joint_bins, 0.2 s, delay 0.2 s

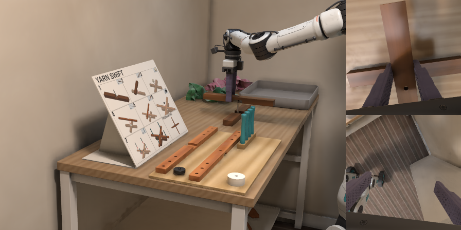R joints -10 121 23 98 122 -95 19, 386 -421 385, 0 0 -100, 0 -100 0, 128. L joints 65 24 -56 52 58 -93 57, 605 263 82, 0 0 -100, 60 -80 0, 40. Torso joints 403. Base. Camera -950 1469 512, 83 -49 -25, -51 -86 2

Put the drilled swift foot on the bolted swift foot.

128 128 128 128 128 128 128 255 128 127 128 126 128 129 127 57 128 128 128 128
